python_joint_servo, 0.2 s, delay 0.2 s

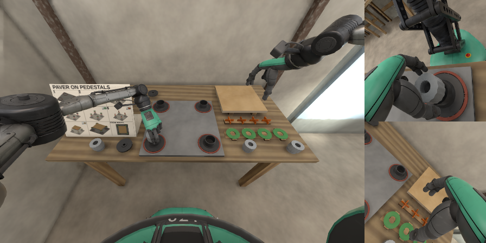R joints -24 120 26 111 94 -43 31, 512 -290 324, 0 0 -100, 98 18 0, 84, tips 15 -3 125, 24 96 126, 6 97 125, -10 40 66, -21 40 59. L joints 81 28 -102 58 122 -89 -124, 470 153 81, 0 0 -100, 86 51 0, 76, tips 15 -1 125, 24 -92 125, 7 -92 125, -10 -41 64, -22 -40 58. Torso joints 315. Base. Head 0 45. Camera 106 0 591, 66 0 -75, 0 -100 0
right.servo_j([-0.426, 2.086, 0.453, 1.931, 1.646, -0.752, 0.543])
right.gripper.move(0.084)
right.move_thumb(0.015, -0.003, 0.125)
right.move_index(0.024, 0.096, 0.126)
right.move_middle(0.006, 0.097, 0.125)
right.move_ring(-0.010, 0.040, 0.066)
right.move_little(-0.021, 0.040, 0.059)
left.servo_j([1.407, 0.480, -1.775, 1.014, 2.124, -1.547, -2.163])
left.gripper.move(0.076)
left.move_thumb(0.015, -0.001, 0.125)
left.move_index(0.024, -0.092, 0.125)
left.move_middle(0.007, -0.092, 0.125)
left.move_ring(-0.010, -0.041, 0.064)
left.move_little(-0.022, -0.040, 0.058)
torso.move(0.315)
base.move(0.000, 0.000, 0.000)
head.move(-0.001, 0.785)

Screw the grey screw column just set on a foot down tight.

right.servo_j([-0.422, 2.085, 0.454, 1.932, 1.647, -0.755, 0.542])
right.move_thumb(0.015, -0.003, 0.124)
right.move_index(0.024, 0.097, 0.126)
right.move_ring(-0.010, 0.040, 0.065)
left.servo_j([1.393, 0.605, -1.744, 1.149, 2.164, -1.373, -1.902])
left.move_thumb(0.016, -0.001, 0.125)
left.move_middle(0.007, -0.093, 0.125)
left.move_ring(-0.010, -0.040, 0.066)
left.move_little(-0.021, -0.039, 0.060)
torso.move(0.314)
